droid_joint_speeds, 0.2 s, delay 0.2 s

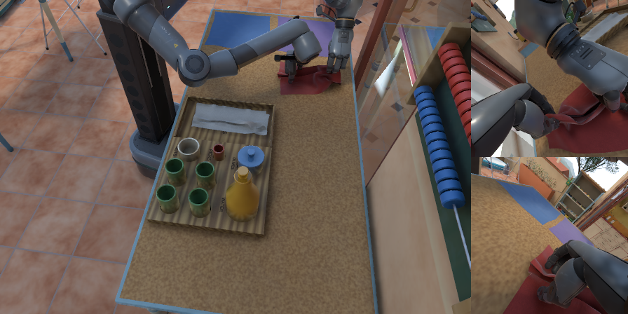R joints 53 26 -47 80 88 -81 -62, 552 21 16, 0 0 -100, -38 92 0, 36, tips 18 20 123, 26 72 124, 6 73 124, -13 40 67. L joints 78 39 -76 65 114 -53 -44, 685 50 67, 0 1 -100, -26 97 0, 0, tips 23 -39 123, 24 -55 123, 6 -49 120, -13 -40 67. Torso joints 598. Base. Camera 736 -952 836, -22 54 -81, 92 39 0

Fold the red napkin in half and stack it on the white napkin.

[0.00, 0.00, 0.00, -0.01, 0.00, 0.00, -0.01, 0.53, 0.001, 0.011, 0.003, -0.001, 0.005, 0.005, 0.000, 0.000, 0.000, 0.000, 0.000, 0.000, 0.00, -0.01, 0.00, -0.01, 0.00, 0.00, 0.00, 1.00, 0.000, 0.000, 0.000, 0.000, 0.000, 0.000, 0.000, 0.000, 0.000, 0.000, 0.000, 0.000, 0.000, 0.000, 0.000, 0.00]
